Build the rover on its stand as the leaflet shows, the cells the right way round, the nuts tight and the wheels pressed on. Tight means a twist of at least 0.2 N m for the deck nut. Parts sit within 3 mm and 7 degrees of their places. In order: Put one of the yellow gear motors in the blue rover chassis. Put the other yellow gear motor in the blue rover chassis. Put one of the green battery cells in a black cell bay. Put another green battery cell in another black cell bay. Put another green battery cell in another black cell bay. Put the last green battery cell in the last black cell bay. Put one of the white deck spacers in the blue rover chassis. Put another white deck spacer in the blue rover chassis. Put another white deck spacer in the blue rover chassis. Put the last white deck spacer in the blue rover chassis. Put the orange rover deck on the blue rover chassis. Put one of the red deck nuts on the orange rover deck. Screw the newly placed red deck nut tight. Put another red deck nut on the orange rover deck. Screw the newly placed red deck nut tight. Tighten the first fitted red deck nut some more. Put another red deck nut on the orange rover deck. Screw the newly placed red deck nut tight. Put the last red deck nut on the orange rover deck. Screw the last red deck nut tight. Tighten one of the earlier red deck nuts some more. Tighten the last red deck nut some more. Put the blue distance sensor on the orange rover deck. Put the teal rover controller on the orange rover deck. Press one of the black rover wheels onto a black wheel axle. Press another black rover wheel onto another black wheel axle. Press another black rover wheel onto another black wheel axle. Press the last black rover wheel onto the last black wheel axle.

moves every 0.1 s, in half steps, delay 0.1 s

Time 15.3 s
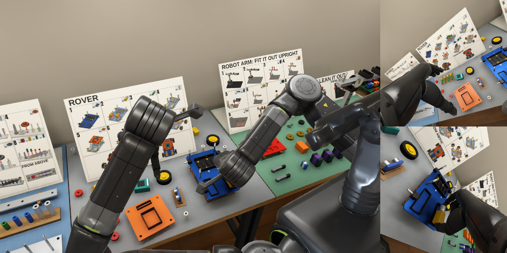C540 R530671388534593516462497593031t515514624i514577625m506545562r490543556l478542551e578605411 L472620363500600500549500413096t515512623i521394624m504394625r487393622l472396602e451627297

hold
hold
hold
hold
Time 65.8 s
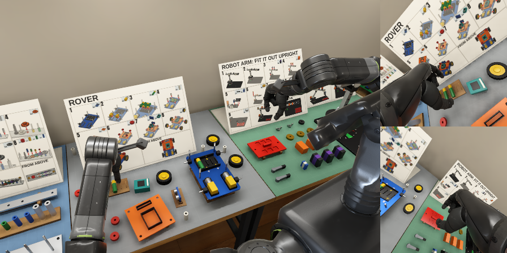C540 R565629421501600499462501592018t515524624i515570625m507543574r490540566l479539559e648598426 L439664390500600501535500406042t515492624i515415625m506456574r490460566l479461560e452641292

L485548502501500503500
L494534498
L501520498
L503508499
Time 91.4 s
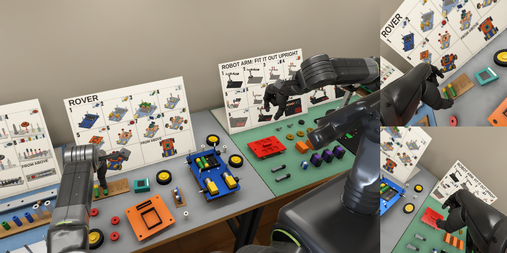C540 R565629421501600499462501592018t515524624i515570625m507543574r490540566l479539559e648598426 L429669388500600501528500404041t515492624i515415626m506456574r490460566l479461560e453617287

L487540506
L496536502
L502524501
L504510500502500501500
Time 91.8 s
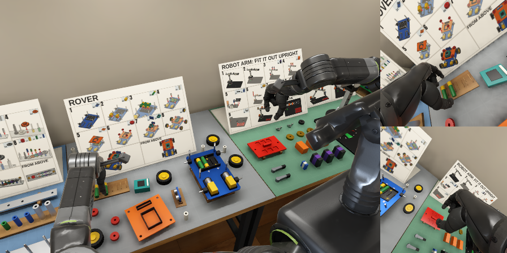C540 R565629421501600499462501592018t515524624i515570625m507543574r490540566l479539559e648598426 L426677389500600500534500406041t515492624i515415626m506456574r490460566l479461560e452619290

hold
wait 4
L502496501
hold
hold
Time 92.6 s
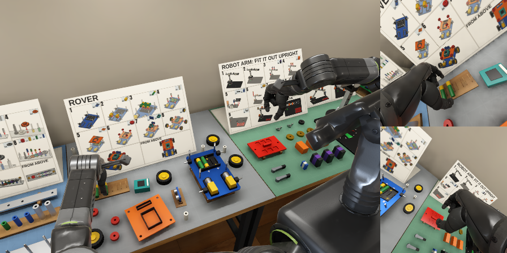C540 R565629421501600499462502592018t515524624i515570625m507543574r490540566l479539559e648598426 L426678389500600501535501406041t515492624i515415626m506456574r490460566l479461560e452620290

hold
L503502499
L503506499
L504512500
L504516500
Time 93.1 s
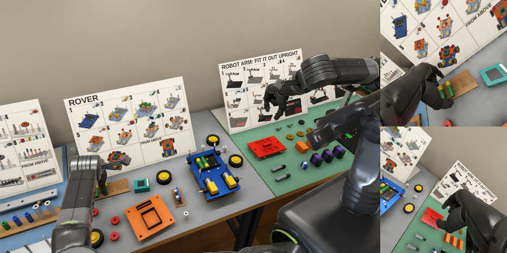C540 R565629421501600499462501592018t515524624i515570625m507543574r490540566l479539559e648598426 L426679389500600501534501406041t515492624i515415626m506456574r490460566l479461560e452620290

L504516500
L503514499
L503510499
L502506497
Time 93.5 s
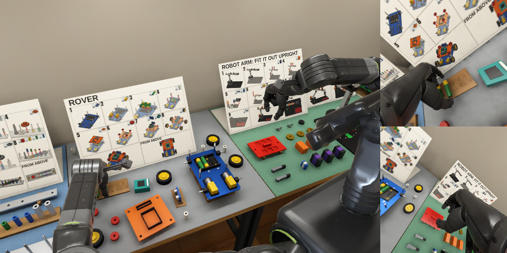C540 R565629421501600499462501592018t515524624i515570625m507543574r490540566l479539559e648598426 L426683389500600501534501406041t515492624i515415626m506456574r490460566l479461560e452621290

hold
hold
hold
Lt500497501i500502500
Lt500495501i500504500
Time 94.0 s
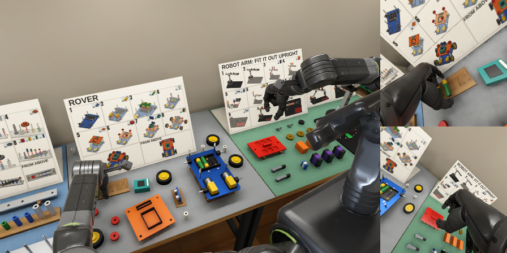C540 R565629421501600499462501592018t515524624i515570625m507543574r490540566l479539559e648598426 L426683389500600501534501406041t515492624i515415626m506456574r490460566l479461560e452621290

Lt500495500i500504500
Li500505500
Lt500497500i500505500
Lt500497500i500505500
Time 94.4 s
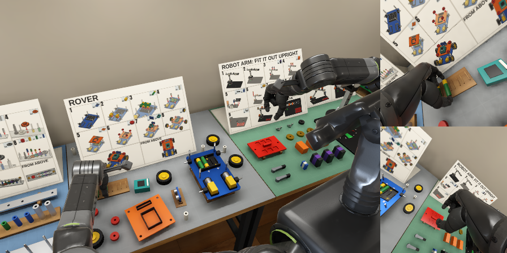C540 R565629421501600499462501592018t515524624i515570625m507543574r490540566l479539559e648598426 L426683389500600501534501406033t515486624i515420626m506456574r490460566l479461560e452621290

Lt500496500i500505500
Lt500501500i500502500
Lt500497500i500505500m500500499
Lt501492499i501509499m500500497r500500497l500500498
Lt501489499i501510499l501500497
Lt501488498i501511498m500500497r500500497
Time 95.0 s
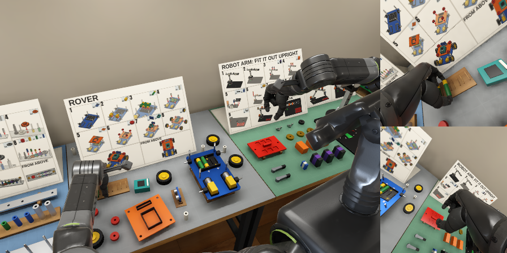C540 R565629421501600499462501592018t515524624i515570625m507543574r490540566l479539559e648598426 L426683389500600501534501406030t515485624i515424626m506456572r490460564l478461559e452621290

Lm500500497r500500497l501499497
Li501511498m500500497r500500497
Lm500500497l500500498
Lt500489499m500500497r500500497l500500498
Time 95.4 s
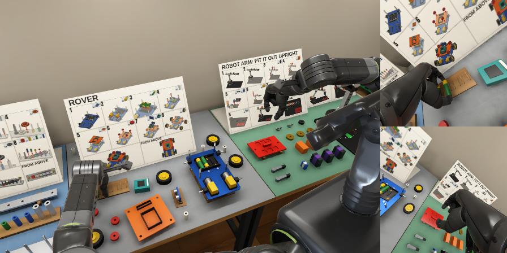C540 R565629421501600499462501592018t515524624i515570625m507543574r490540566l479539559e648598426 L426683389500600501534501406029t515484624i515425625m506456568r490460560l479460555e452621290

L502496501
L502494501m500500497r500499497l500499498
L502488501
L503478499m500500497l500499498
L507468500
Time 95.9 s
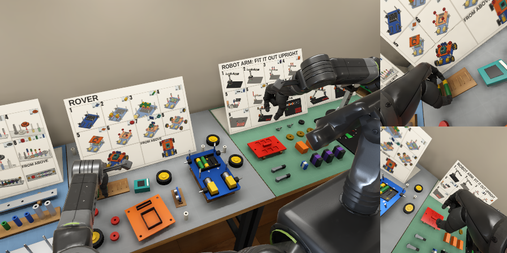C540 R565629421501600499462502592018t515524624i515570625m507543574r490540566l479539559e648598426 L426683389500600501534501406028t515484624i515425625m506456565r490459557l479459553e452621290

L515460498m500499498r499499499l500499499
L528452497
L540444497
L550442499r500498499
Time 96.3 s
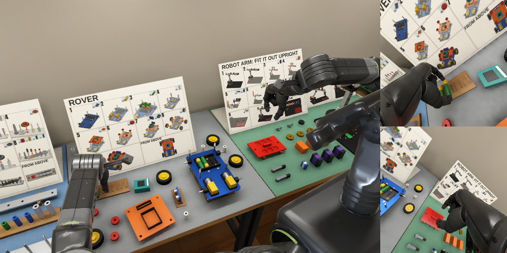C540 R565629421501600499462502592018t515524624i515570625m507543574r490540566l479539559e648598426 L428676389500600501535501406029t515484624i515425625m506455563r490458556l478458551e452620289

L559442500500498500500
L567448503
L572458506e503478502
L581468511
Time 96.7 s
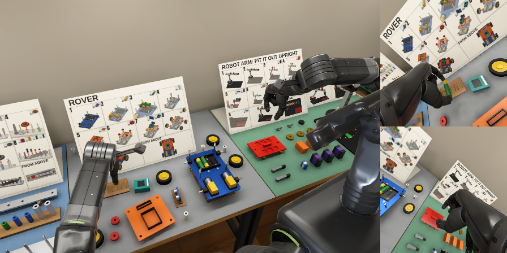C540 R565629421501600499462501592018t515524624i515570625m507543574r490540566l479539559e648598426 L439665389499600501536501407029t515484624i515425625m506455562r490457556l478458551e453618287

L586472517500498500500
L591480520
L590482522e505472534
L589486521498498499500
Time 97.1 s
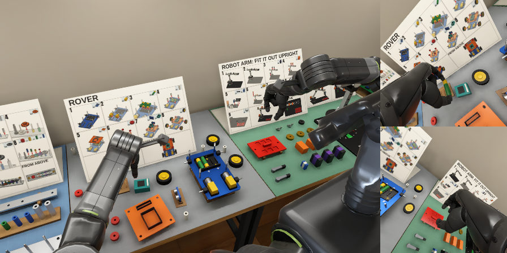C540 R565629421501600499462502592018t515524624i515570625m507543574r490540566l479539559e648598426 L455660392499600501536501407029t515484624i515425625m506455562r490457556l478458551e453613290

L584486520
L583482522
L584488520
L586490522500498500500e512462555
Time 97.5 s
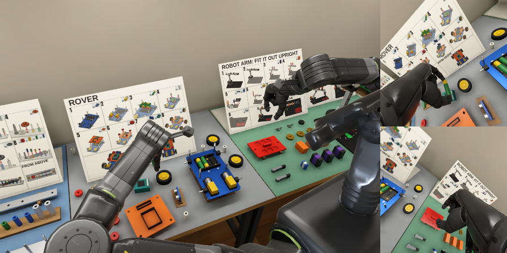C540 R565629422501600499462501592018t515524624i515570625m507543574r490540566l479539559e648598426 L471658396500600500538501407029t515484624i515425625m506455562r490457556l478458551e455608297

L586490522
L585488526
L585496526
L582498531e529468570
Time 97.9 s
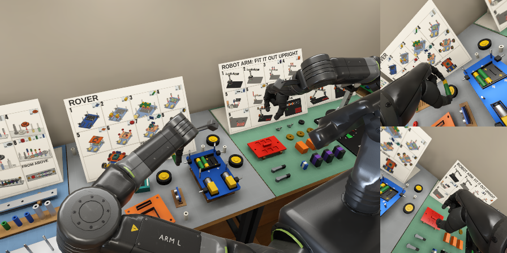C540 R566629421501600499462502592018t515524624i515570625m507543574r490540566l479539559e648598426 L488656401500600500538501408029t515484624i515425625m506455562r490457556l478458551e458601309

L579498532
L577498532
L576500530
L568508524e537482561
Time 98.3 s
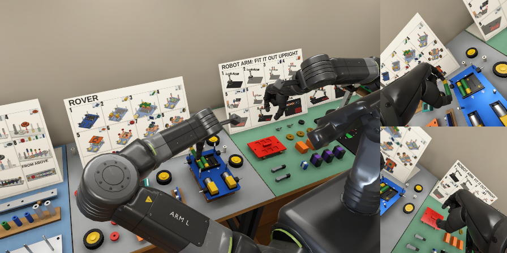C540 R565629422501600499462502592018t515524624i515570625m507543574r490540566l479539559e648598426 L503656407500600500538500408029t515484624i515425625m506455562r490457556l478458551e463595323

L556514517
L537520509
L518526505
L506534502
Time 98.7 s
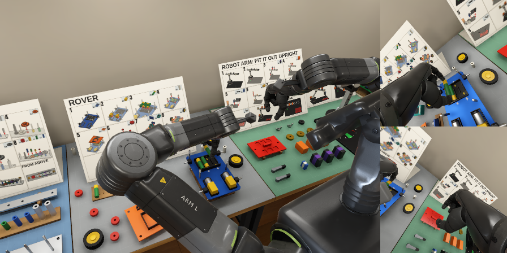C540 R566629422501600499462501592018t515524624i515570625m507543574r490540566l479539559e648598426 L515659411500600500538500408029t515484624i515425625m506455562r490457556l478458551e469593333

L501536498
L501530498
L501520498
L501510498
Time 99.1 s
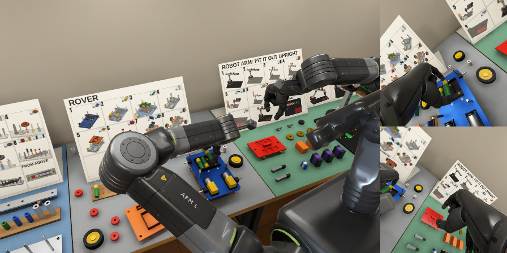C540 R566629422501600499462501592018t515524624i515570625m507543574r490540566l479539559e648598426 L515666412500600500538500408029t515484624i515425625m506455562r490457556l478458551e469596336

hold
L501498498
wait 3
L499498497
hold
L498498496
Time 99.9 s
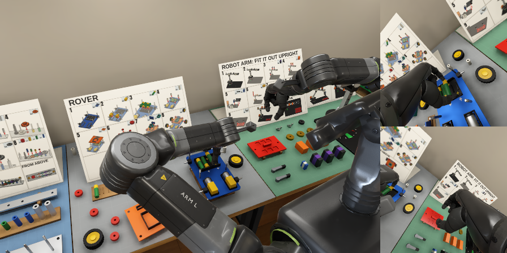C540 R566629422501600499462502592018t515524624i515570625m507543574r490540566l479539559e648598426 L516668412500600500538500408029t515484624i515425625m506455562r490457556l478458551e469597336

hold
hold
L501498498
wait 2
L501498498502500501500
L502500497
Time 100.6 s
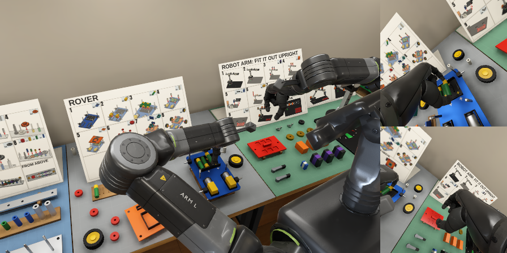C540 R566629422501600499462502592018t515524624i515570625m507543574r490540566l479539559e648598426 L515668411500600500538500408029t515484624i515425625m506455562r490457556l478458551e469597336

L502502494503498502500
L504504493
L503504495
L504504498502500501500
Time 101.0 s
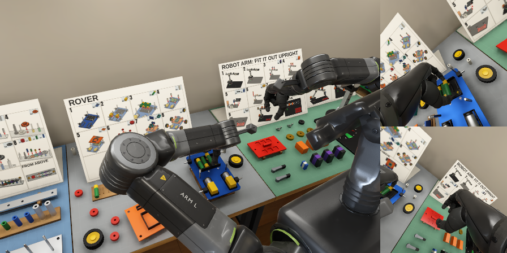C540 R566629422501600499462502592018t515524624i515570625m507543574r490540566l479539559e648598426 L515668411499600502539502408029t515484624i515425625m506455562r490457556l478458551e469597336

L501504498
L502504497
L501502498
L501500498
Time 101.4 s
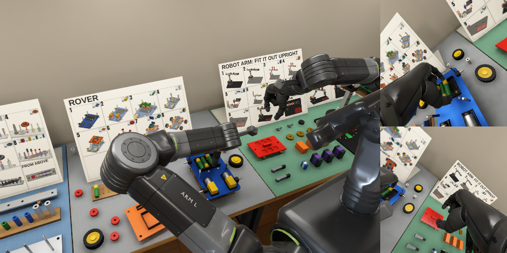C540 R566629422501600499462502592018t515524624i515570625m507543574r490540566l479539559e648598426 L516669411498600503539503408029t515484624i515425625m506455562r490457556l478458551e469597337

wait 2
Lt501494499i501505499
Lt501500500i500501500
Lt500501500i500499500
Lt500502500i500499500
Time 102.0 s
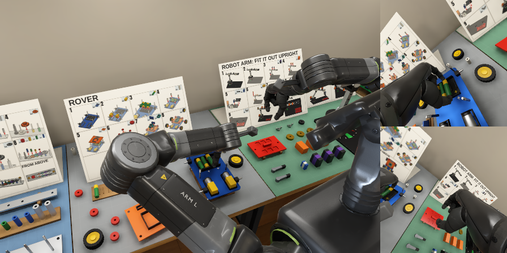C540 R566629422501600499462502592018t515524624i515570625m507543574r490540566l479539559e648598426 L516670411498600503539503408030t515485624i515424625m506455562r490457556l478458551e469598337

Lt499502500i500498500
Lt500503500i500497500
Lt500505500i500493500m500501504r500502504l501502502
Lt500504500m500502507l500501503
